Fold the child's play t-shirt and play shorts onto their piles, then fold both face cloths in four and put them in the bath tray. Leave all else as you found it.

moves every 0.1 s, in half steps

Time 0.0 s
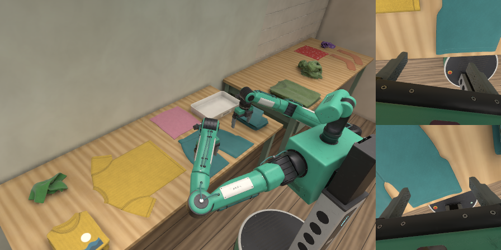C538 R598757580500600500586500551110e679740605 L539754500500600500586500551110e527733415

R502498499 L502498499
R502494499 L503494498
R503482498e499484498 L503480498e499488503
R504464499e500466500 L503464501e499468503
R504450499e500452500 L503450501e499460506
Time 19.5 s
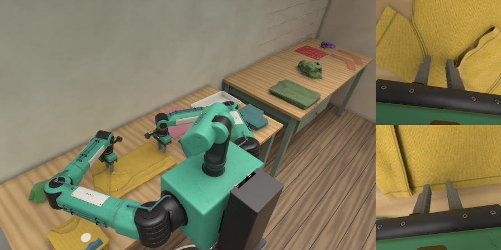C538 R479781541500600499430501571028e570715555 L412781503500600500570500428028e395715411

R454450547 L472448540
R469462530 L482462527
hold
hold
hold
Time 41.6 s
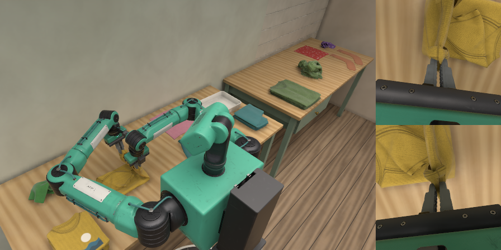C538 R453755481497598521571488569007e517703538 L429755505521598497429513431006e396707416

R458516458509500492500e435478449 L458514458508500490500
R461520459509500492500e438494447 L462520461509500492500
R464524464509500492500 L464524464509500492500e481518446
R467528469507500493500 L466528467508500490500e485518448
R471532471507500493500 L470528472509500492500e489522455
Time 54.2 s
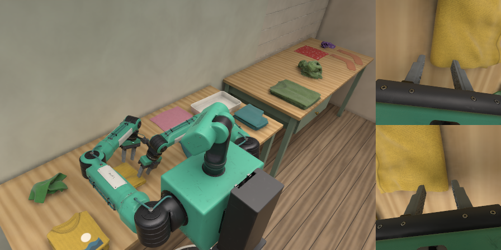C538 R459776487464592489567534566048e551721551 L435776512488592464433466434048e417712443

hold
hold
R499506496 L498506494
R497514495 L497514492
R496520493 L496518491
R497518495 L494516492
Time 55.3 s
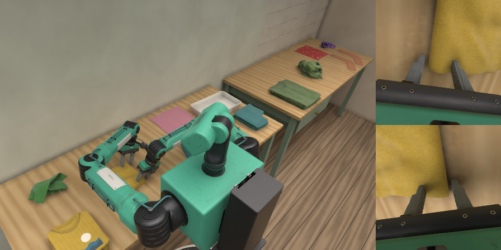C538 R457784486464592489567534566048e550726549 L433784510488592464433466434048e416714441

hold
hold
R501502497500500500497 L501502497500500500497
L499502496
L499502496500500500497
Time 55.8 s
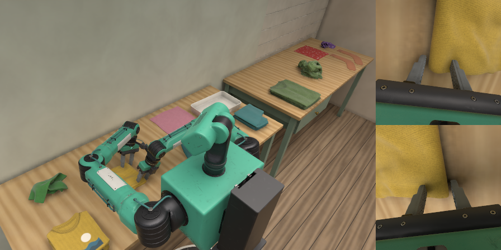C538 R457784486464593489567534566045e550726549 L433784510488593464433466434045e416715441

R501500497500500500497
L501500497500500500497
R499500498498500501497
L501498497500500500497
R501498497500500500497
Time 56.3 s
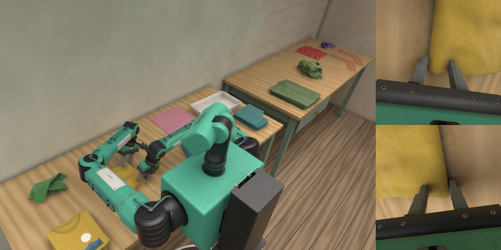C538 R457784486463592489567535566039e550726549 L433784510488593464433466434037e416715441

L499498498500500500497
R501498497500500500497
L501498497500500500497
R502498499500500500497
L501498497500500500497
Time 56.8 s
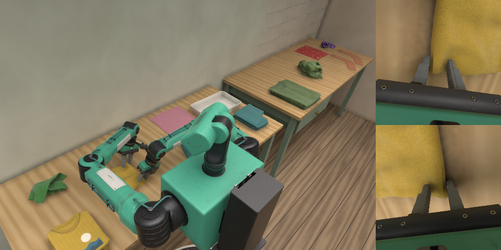C538 R457784486464592489567535566030e550726549 L433784510488593464433466434031e416715441

R501500497500500500497
L502498499500500500497
R501498497500500500497
L501498497500500500497
R499498498500500500497
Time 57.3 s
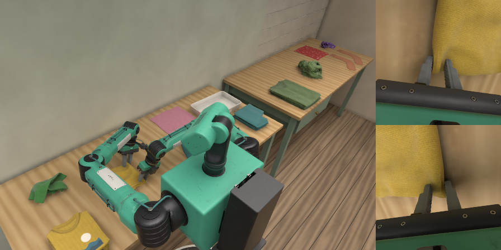C538 R457784486464592488567535566024e550726549 L433784510488592464433466434022e416715441

L501498497500500500497
R501500497500500500497
L501500497500500500497
R502498499502500499497
L499500498500500500497
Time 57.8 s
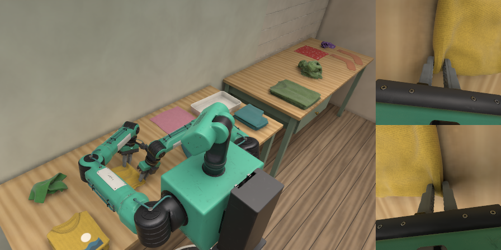C538 R457784486464593489567534566016e550726549 L433784510488592464433466434018e416715441

R501498497500500500497
L501498497500500500497
R501500497500500500497
L501498497503500501497
R499500498500500500497
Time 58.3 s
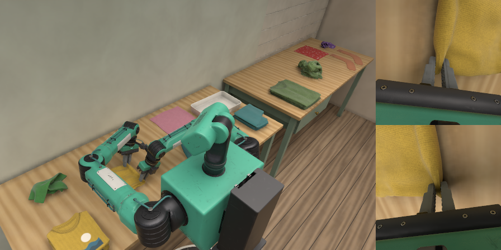C538 R457784486464593489567534566011e550726549 L433784510488592464433466434012e416715441

L502500499500500500500
L502500499
hold
L501500497
R501502497
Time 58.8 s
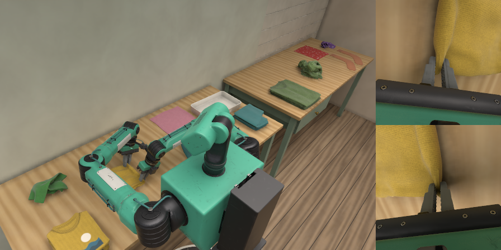C538 R457784486464593488567534566009e550726549 L433784510488592464433465434012e416715441

L502502499
R501502497
R501502497 L501502497
hold
R499502496 L501502497
hold
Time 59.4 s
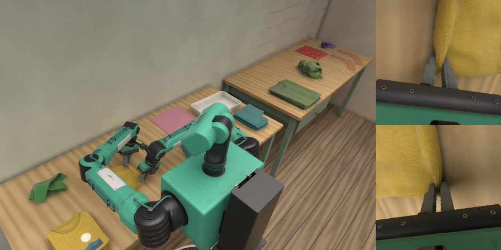C538 R457785486464592489567534566009e550727549 L433785510488592464433465434012e416715441

R501502497 L499502498
L498502497
R499502498 L499502496
R499504498
L499504496
hold
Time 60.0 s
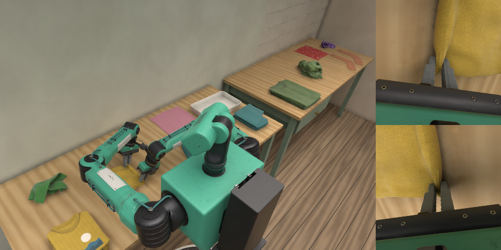C538 R457785486464592488567535566009e550727549 L433785510488592464433465434012e416715441

L499504496
hold
R501504497 L499506496
hold
R501506497
L499504498
hold
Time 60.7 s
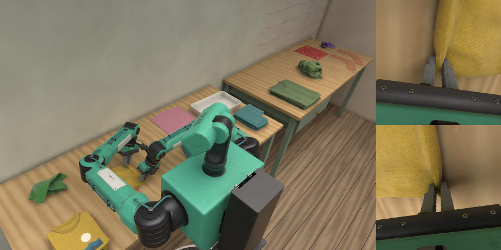C538 R457785486463592488567535566009e550727549 L433785510488592464433465434012e416716441

hold
hold
R499504498 L499502496502500499494
L499502496502500499494
R497502495
L499502496
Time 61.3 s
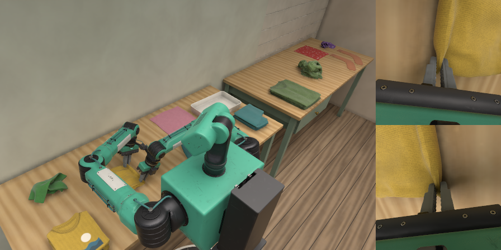C538 R457785486464592488567535566009e550727549 L433785509488592464433465434009e416715441

R496498493502500499500e486492497 L497498495
R494490492503500498500 L496490493502500496500
R491474489505500497500 L493474493504500495500
R487458487506500494500 L489458491507500496500
R484446484506500494500 L488446489507500496500
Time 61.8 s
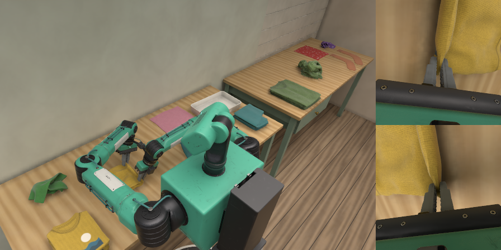C538 R455780484466594491568531566008e544723548 L431780508490594466432469434008e413713438

R483442482506500494500 L487442484506500494500
R484442479506500494500 L486442483506500494500
R484446479507500493500e451460487 L485446481507500493500
R481448479509500492500e446456483 L479446480509500492500
R478446478509500492500 L475444476508500490500e469474461
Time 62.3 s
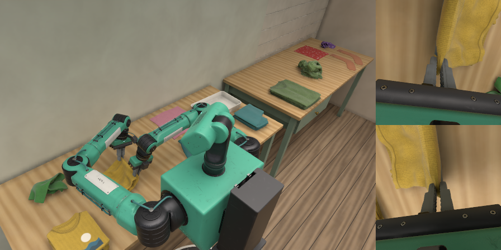C538 R450766479472596497570523568008e532713545 L427766504496596472430477432008e405707430

R475444476509500492500 L472444473508500490500e468472456
R473442477509500492500 L473442470509500492500
R473442474509500492500 L473442470509500492500
R475440473509500492500 L472440473508500490500
R476438475509500492500 L475436476506500491500
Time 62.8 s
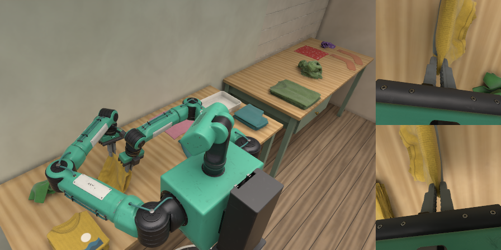C538 R443751473479598504571512569008e518702538 L419751497504598480429488431008e397701417

R477436477507500493500 L478434478507500493500
R477434477507500493500 L479430480507500493500e486450468
R477430479507500493500 L478432481507500493500e488442467
R478434486506500494500 L478432486506500494500
R481438493506498494500 L483436492506498494500
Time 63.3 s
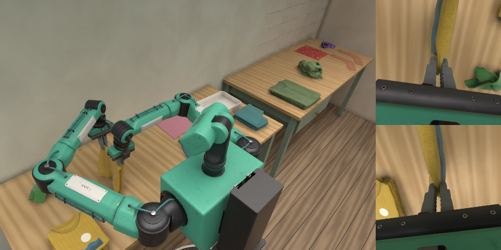C538 R436734468486598511572503570008e507690529 L413734492510598486428497430008e393690409

R488442503505494497500e489460483 L483438499504494495500e501466494
R492442510502492499500 L482442502502490499500e506452498
R495444518500490500500 L484444506500490500500e510454508
R500452522500488500500 L490452507500490500500
R501470516 L494470506
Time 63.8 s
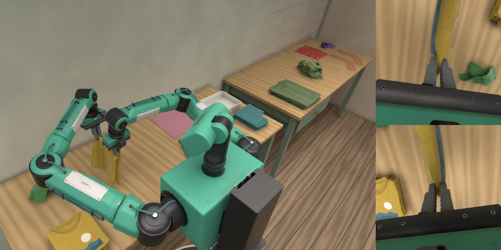C538 R434720471487599512566500575008e507682527 L408719493513598489434500425008e394680407

hold
hold
hold
hold
L503498501500498500500
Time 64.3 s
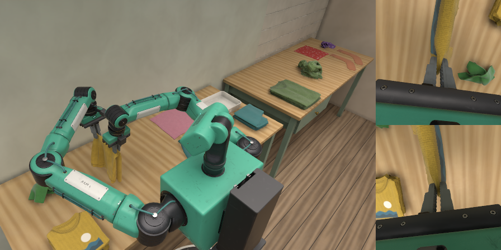C538 R433719472487598511565500576008e507681528 L407718493513598489434500425008e394680408

R504498499
R507498500
hold
hold
hold
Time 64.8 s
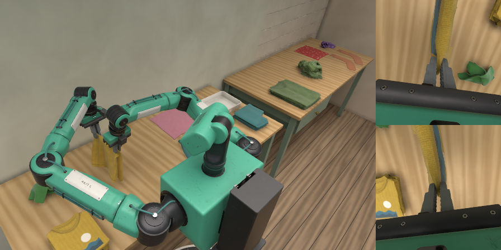C538 R434719472487598511565500576008e508681528 L407718493514598489435500424008e394680408

hold
hold
hold
hold
hold
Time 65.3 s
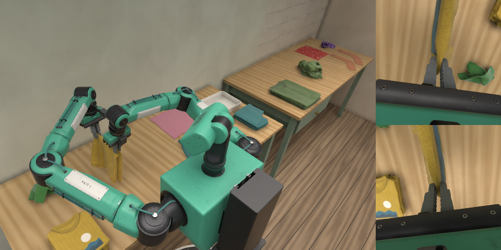C538 R434719472487598511565500576008e508681528 L407718493514598489435500424008e394680408

hold
hold
R506492513500488500500 L498494504502488499500
R508488526503476501500 L493490507504476499500
R509486535504472499500 L492488510504472499500
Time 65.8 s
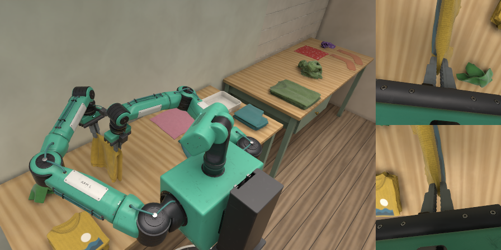C538 R434718473486598511561500579008e509681530 L407718494515598490439501421008e394680407

R507484536504472499500 L494488509504472499500
R507482536503472498500 L493490507503472498500
R507482539505470497500 L492490506503470498500
R505484540506470498500 L493492507504470499500
R503486541504472499500 L494492509504472499500e499496496
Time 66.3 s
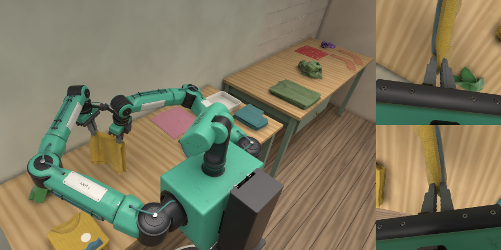C538 R435714484485598511535495593008e515681534 L404715496518598499465505407008e393680405

R504488543504472499500 L497490509504472499500e501494497
R503490541504472499500 L496490508504470499500e499494496
R503490541504472499500 L496492508504470499500
R503490541503472498500 L494492506503472498500
R504492543503470498500 L496494508503472498500
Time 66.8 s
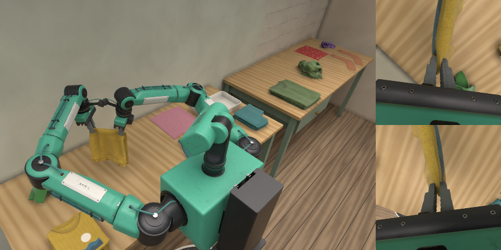C538 R435712495483598510510491599008e521681538 L402714499518598507490509401008e393678403

R502494542504470499500 L497494509504472499500
R499494542506472501500 L499496510506472501500
R500496543504472502500e521502513 L499494510504470502500
R503498544503472501500 L501496512503470501500
R503498548503472501500 L504496514503470501500
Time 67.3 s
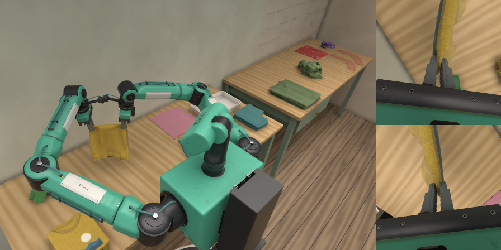C538 R435711506481598509486488598008e526682542 L401713501515598514514512402008e392678402

R501498548501470502500 L506496516503472501500
R498496547501470502500 L506496516501472502500e507488510
R498496547503472501500 L507496517501470502500
R499496549504472502500 L509494521504470502500
R498496547504472502500 L511494519504472502500
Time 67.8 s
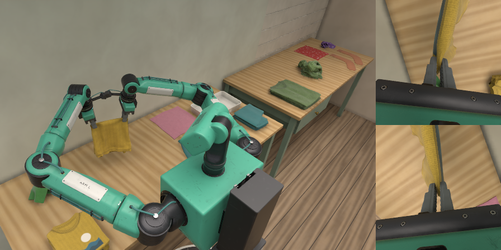C538 R434711520478597505459486590008e531684545 L402713506509598520541514410008e393676404

R495498547504472502500 L512496521503472501500
R494498549503472501500 L512498521503470501500
R495498554503472501500 L513498523503470501500
R496496555503470501500 L517498522503470501500
R496496551504472502500 L516498521501472502500
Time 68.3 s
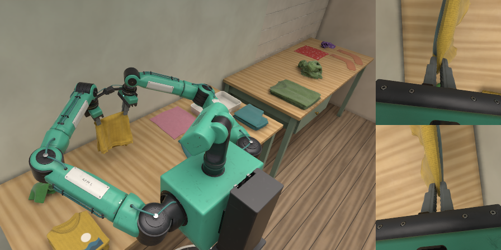C538 R432711532476597501439484578008e533686546 L404712512504597524561516423008e395674407

R498496530501482502500 L511498512501484502500
R501496509501494502500 L505498504501494502500
hold
hold
hold
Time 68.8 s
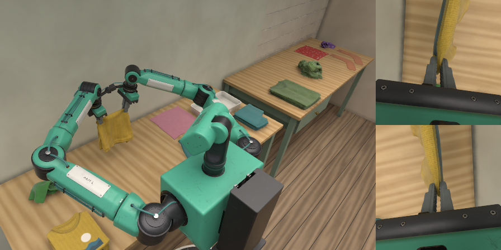C538 R432710538475597500431483570008e533687546 L406712514500597524569517430007e396674409

hold
R502498499 L503496498
R501498497 L503496498e503496505
R501496497 Le503496505
R501496497
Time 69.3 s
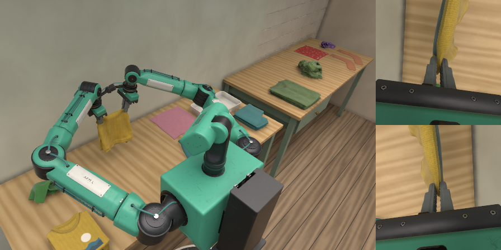C538 R431710538475597500431483571008e533687546 L406712514500597524569517430007e396673409

hold
hold
hold
hold
B499502500
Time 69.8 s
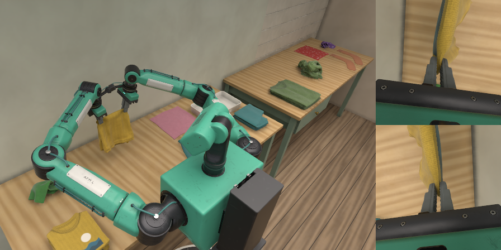C538 R431710538475597500431483571008e533686546 L406712514500597524569517430007e396673409

B497507500
B493516500
B489525500
B486534500
B482542501
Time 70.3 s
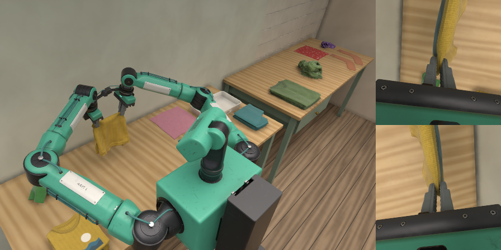C538 R427710528475597500431483571008e529686536 L402712505500597524569517429007e392673399

B479548501
B477554501
B475559500
B473563500
B472564501
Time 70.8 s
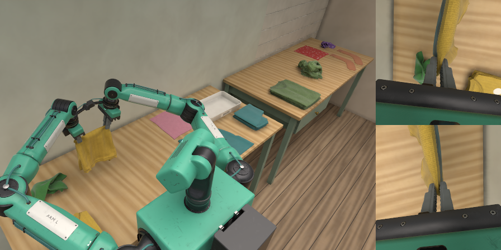C538 R415710499475597500431483570008e516686507 L390712476500597524569517430007e380673370

B472565501
L502498499 B472565501
B473563501
B474560501
B476556500
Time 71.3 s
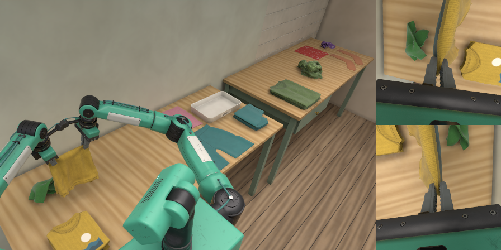C538 R400710464475597500431483570008e501686474 L375712441500597524569517430007e366673336

B479550500
B481544501
B484537501
B488528500
B492519500
